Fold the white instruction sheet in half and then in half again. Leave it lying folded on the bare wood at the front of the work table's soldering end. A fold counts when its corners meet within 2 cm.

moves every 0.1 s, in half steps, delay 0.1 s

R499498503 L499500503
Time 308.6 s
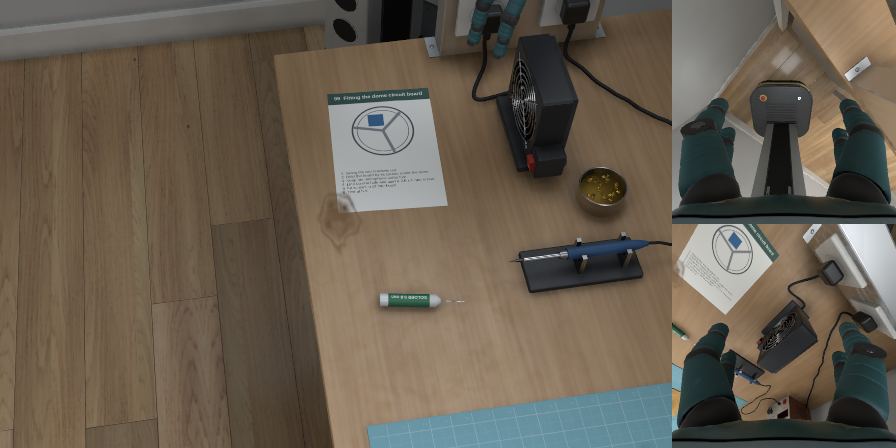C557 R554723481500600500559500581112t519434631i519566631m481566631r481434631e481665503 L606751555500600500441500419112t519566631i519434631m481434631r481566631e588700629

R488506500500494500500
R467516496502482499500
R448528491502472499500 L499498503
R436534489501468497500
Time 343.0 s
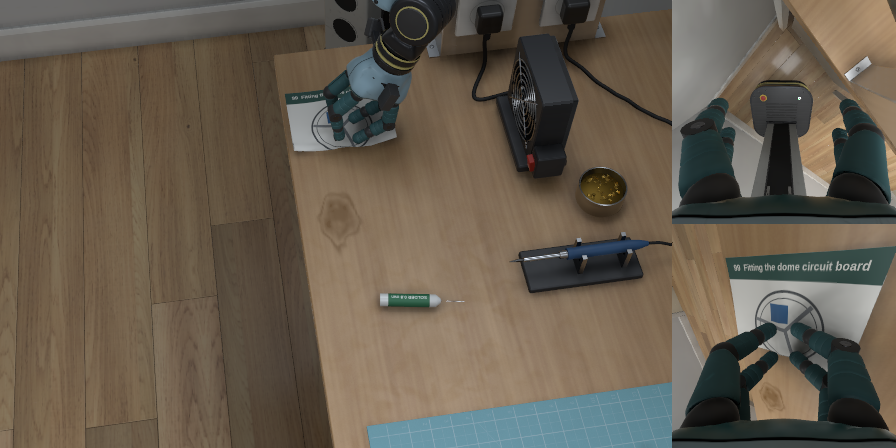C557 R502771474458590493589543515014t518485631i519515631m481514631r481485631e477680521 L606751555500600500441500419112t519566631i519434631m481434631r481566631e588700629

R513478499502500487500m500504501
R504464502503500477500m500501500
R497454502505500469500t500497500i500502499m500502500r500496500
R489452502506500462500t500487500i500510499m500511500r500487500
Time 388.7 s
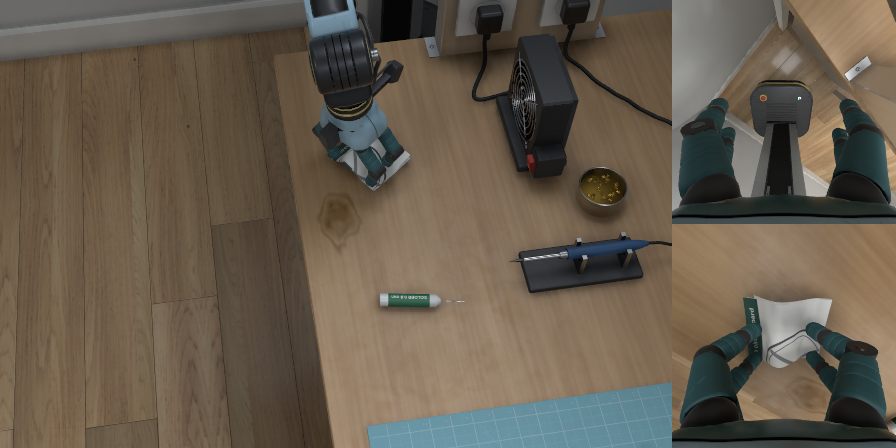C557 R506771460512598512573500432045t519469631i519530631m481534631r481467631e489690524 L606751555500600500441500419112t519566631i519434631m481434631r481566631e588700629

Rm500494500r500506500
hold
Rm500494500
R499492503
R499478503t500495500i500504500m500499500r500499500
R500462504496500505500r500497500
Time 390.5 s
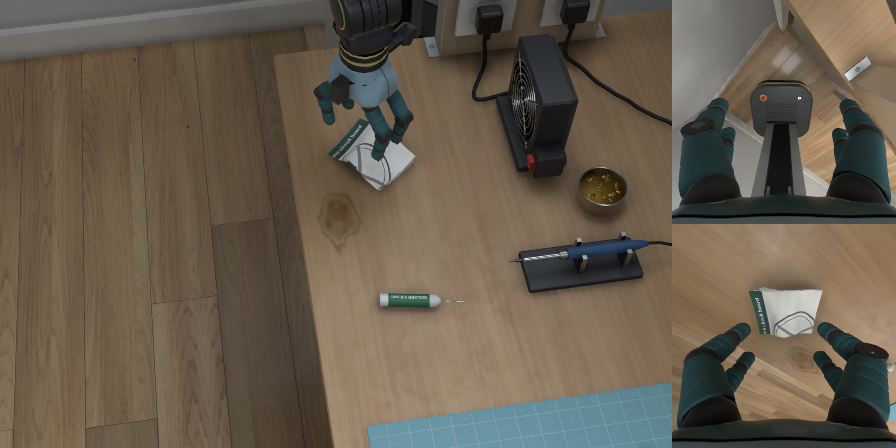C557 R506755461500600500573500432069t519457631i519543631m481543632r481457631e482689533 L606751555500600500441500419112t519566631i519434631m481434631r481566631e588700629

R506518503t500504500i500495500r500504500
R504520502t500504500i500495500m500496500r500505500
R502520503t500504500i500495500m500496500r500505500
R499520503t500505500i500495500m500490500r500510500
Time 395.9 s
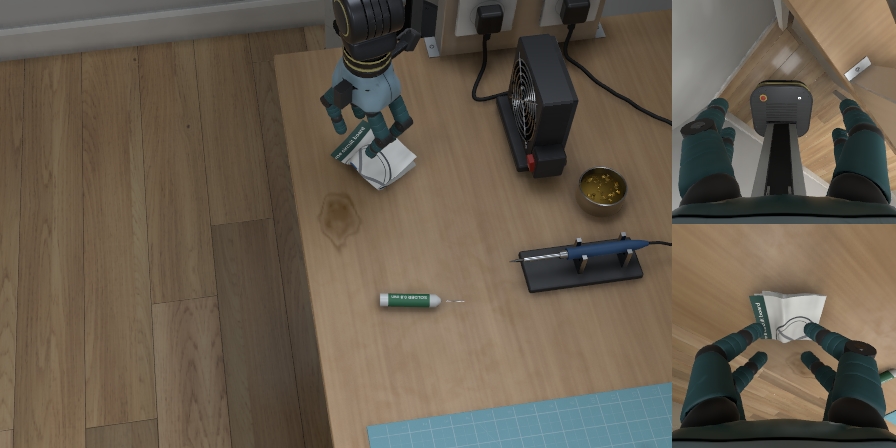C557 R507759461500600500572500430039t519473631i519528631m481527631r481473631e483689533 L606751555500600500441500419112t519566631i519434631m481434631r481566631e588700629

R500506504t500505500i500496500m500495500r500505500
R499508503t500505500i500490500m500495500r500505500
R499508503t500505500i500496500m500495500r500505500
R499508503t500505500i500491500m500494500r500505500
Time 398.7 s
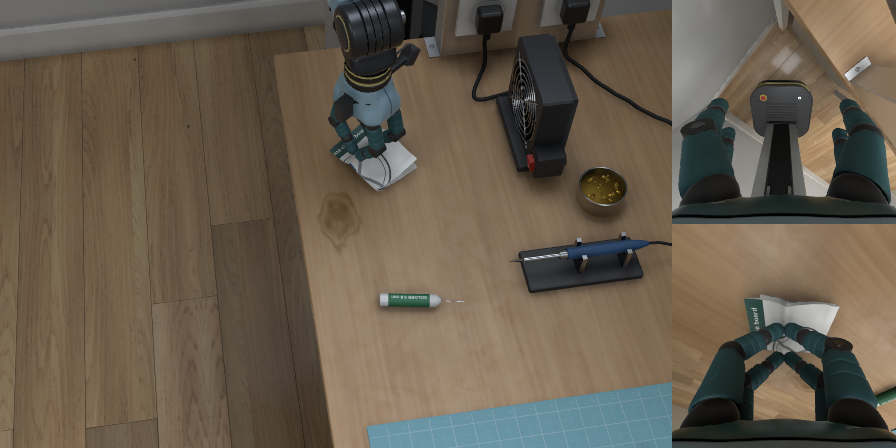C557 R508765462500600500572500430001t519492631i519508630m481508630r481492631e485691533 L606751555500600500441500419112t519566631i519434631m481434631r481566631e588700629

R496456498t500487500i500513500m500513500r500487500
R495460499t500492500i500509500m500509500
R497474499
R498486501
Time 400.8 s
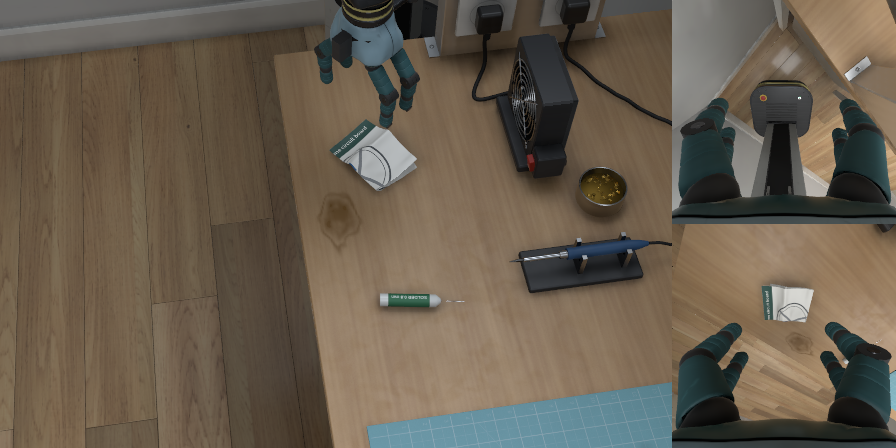C557 R507738461500600500572500430087t518448631i519551631m481551632r481449631e479687533 L606751555500600500441500419112t519566631i519434631m481434631r481566631e588700629

R499486503t500487500i500513500m500513500r500487500
hold
R499494503
hold
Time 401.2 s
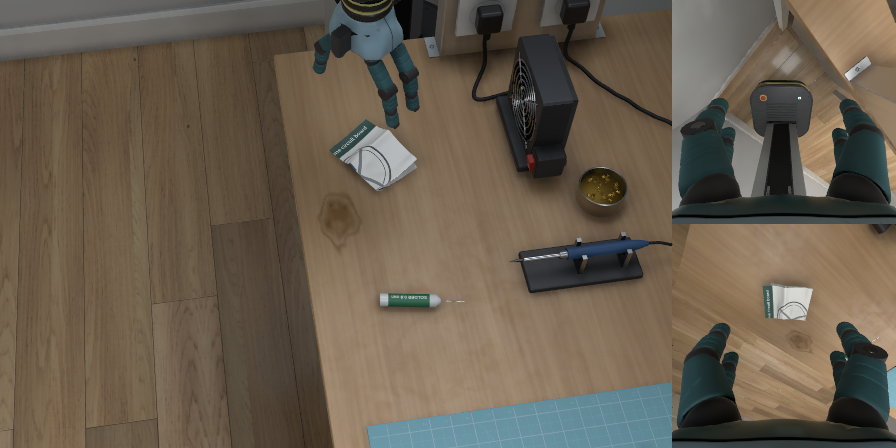C557 R507735461500600500572500430112t518434631i519564632m481565632r481436632e478686532 L606751555500600500441500419112t519566631i519434631m481434631r481566631e588700629

hold
hold
hold
hold
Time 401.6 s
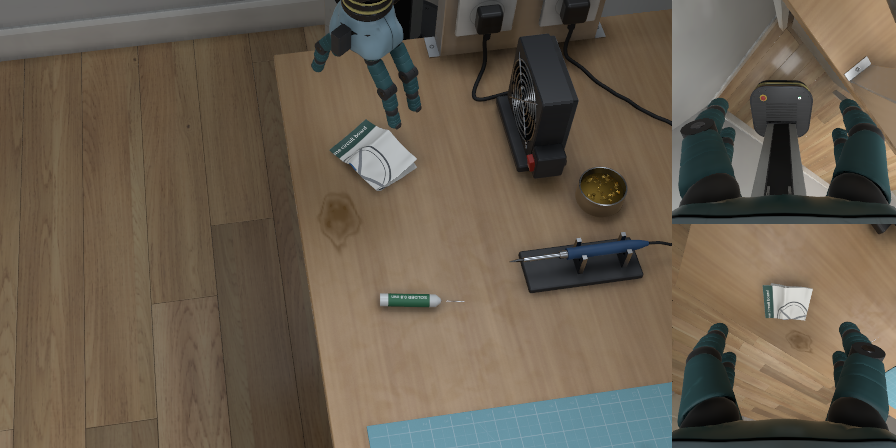C557 R507735461500600500572500430112t518433631i519566631m481566631r481434631e478686532 L606751555500600500441500419112t519566631i519434631m481434631r481566631e588700629

hold
hold
hold
hold
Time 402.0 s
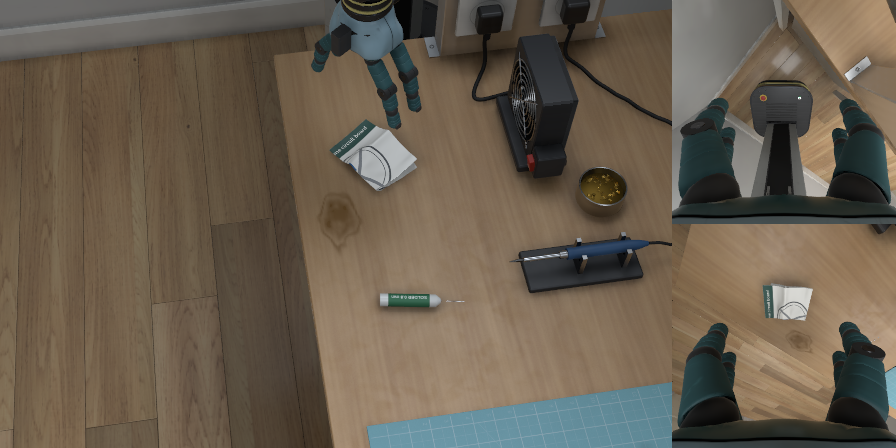C557 R507735461500600500572500430112t518433631i519566631m481566631r481434631e478686532 L606751555500600500441500419112t519566631i519434631m481434631r481566631e588700629

done
